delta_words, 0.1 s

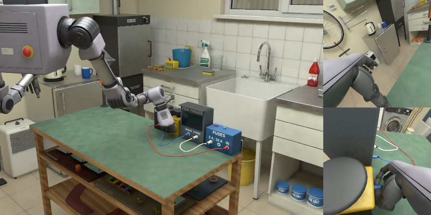R 56 709 1722, 19 90 39, 30 33 -90, 0, tips 12 34 109, 21 54 110, 5 45 62, -12 43 56, -28 40 50. L -731 553 1926, 15 99 8, 35 2 -94, 96, tips 15 12 123, 26 -105 124, 5 -106 125, -16 -106 122, -40 -102 103. Base. Camera 741, 0 32 95, 100 0 0

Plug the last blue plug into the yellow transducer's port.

R right 0 open 1t500500500i500501500m500500500r500500500l500499501 L right 0
